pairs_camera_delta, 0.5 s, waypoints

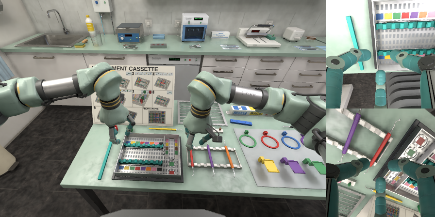R 116 126 564, 0 76 64, -100 -2 3, 32, tips 0 -28 145, 19 11 144, -19 11 144. L -164 100 570, 0 76 64, 91 -27 33, 36, tips 0 26 147, 23 -13 147, -23 -13 146. Base. Head 0 40. Camera 571, 0 -76 -65

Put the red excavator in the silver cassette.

R: position x=-2 y=+41 z=+34 rotation rx=+0.1 ry=-0.1 rz=+0.0 grip=+9 thumb thumb_x=+0 thumb_y=+0 thumb_z=+2 index index_x=+5 index_y=+3 index_z=+3 middle middle_x=-5 middle_y=+3 middle_z=+3 | L: position x=-20 y=-18 z=+6 rotation rx=-0.1 ry=+13.2 rz=+11.0 grip=-1 thumb thumb_x=+0 thumb_y=+1 thumb_z=+0 index index_x=+0 index_y=+0 index_z=+0 middle middle_x=+0 middle_y=+0 middle_z=+0
